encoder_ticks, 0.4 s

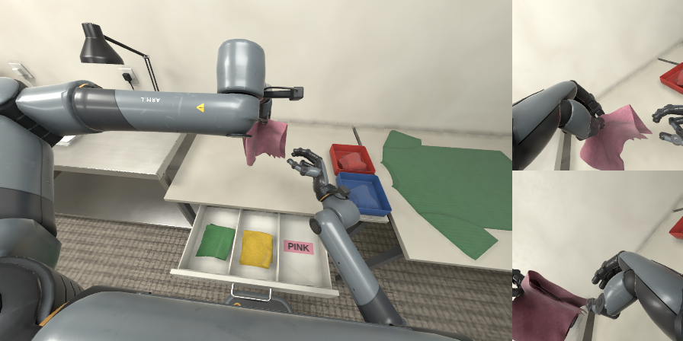R joints -11 21 -25 120 21 -5 88, 540 -77 1071, 39 91 12, 92 -40 0, 28, tips 17 24 123, 25 68 124, 6 69 124, -13 40 67. L joints 84 62 -69 131 52 -83 91, 544 28 1206, 17 -8 -98, -99 0 -17, 0, tips 19 -44 121, 25 -59 125, 6 -55 123, -14 -43 57. Torso joints 734. Base. Head 6 50. Camera 127 8 1485, 64 7 -77, 10 -99 0
1921,2287,1763,3417,2285,1989,3048,28,17,24,123,25,68,124,6,69,124,-13,40,67,3001,2752,1268,3534,2643,1106,3085,0,19,-44,121,25,-59,125,6,-55,123,-14,-43,57,734,0,0,2048,2116,2618

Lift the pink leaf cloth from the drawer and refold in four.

1926,2281,1761,3412,2284,1988,3047,28,17,25,123,26,69,124,6,69,124,-13,40,67,3000,2753,1268,3535,2643,1107,3085,0,21,-65,111,24,-43,119,6,-44,118,-13,-42,56,734,0,0,2048,2116,2618
